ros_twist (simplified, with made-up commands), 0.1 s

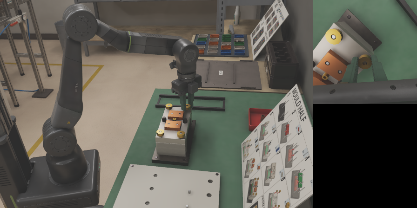R 556 33 97, 0 0 -100, 88 48 0, 25. Camera 349 -964 742, 7 85 -53, 99 -13 -7

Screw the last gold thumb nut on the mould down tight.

twist: {linear: {x: 0.000, y: 0.000, z: 0.000}, angular: {x: -0.01, y: -0.01, z: -2.21}}
gripper: {position: 0.000}
